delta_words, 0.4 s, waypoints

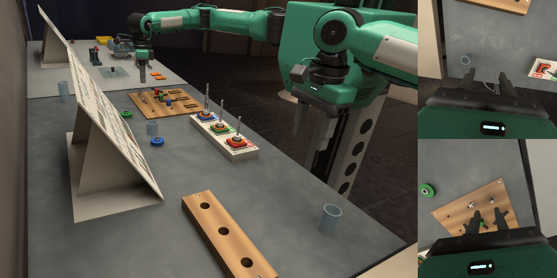R -242 370 1162, 0 100 0, -23 0 97, 33. L 228 269 532, 0 100 0, -47 0 88, 57. Base. Camera 453, 3 48 88, 100 -7 0

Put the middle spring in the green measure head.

R left 17 down 10 away 14 tipaway 0 L near 1 tipaway 0 B500500500
